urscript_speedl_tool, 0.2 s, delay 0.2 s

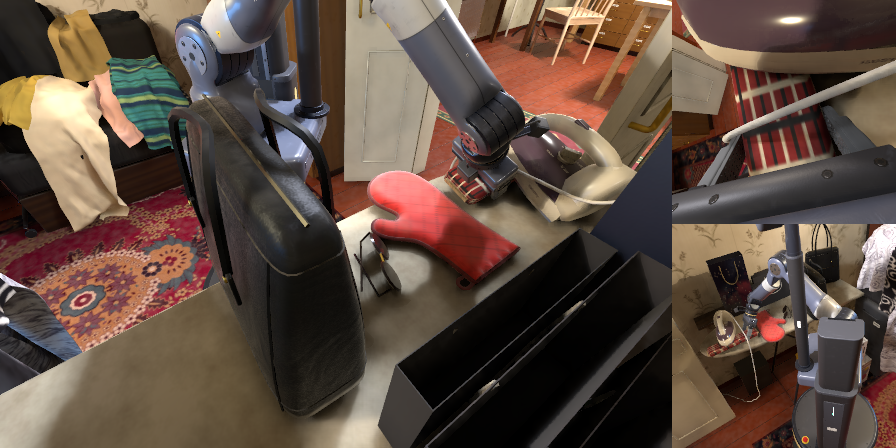R 291 397 542, 34 79 51, 54 29 -79, 85. Camera 1277, 0 70 72, 100 1 0

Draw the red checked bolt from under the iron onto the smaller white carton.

speedl(in_tool([-0.032, -0.169, 0.042, -0.40, -0.01, -0.29]), a=5)
rq_move(80)
